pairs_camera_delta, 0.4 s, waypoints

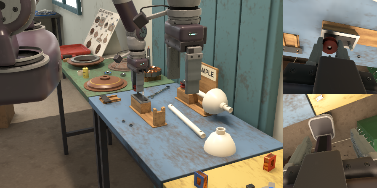R 88 -30 749, 2 94 35, 27 33 -91, 94. L -14 -27 1391, 2 94 34, 41 31 -86, 33. Camera 1368, -2 -94 -35

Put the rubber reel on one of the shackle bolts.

R: position x=+0 y=+0 z=+0 rotation rx=+0.1 ry=+0.0 rz=+0.0 | L: position x=+0 y=+10 z=+4 rotation rx=+0.2 ry=+0.1 rz=-0.2 grip=-33
